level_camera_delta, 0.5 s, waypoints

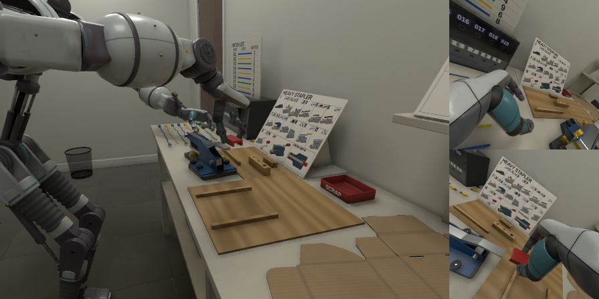R 22 212 818, 0 100 1, 90 -1 44, 15, tips 21 33 153, 23 83 154, 9 55 79. L -95 301 1308, 28 45 -85, -95 0 -31, 34, tips 21 -20 153, 21 -95 154, 9 -55 93. Camera 385, 0 30 96, 100 0 0

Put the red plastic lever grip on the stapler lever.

R482499552500501500485t501508498i501492498m500499501 L500500500500500500501t500500500i499500500m500500500
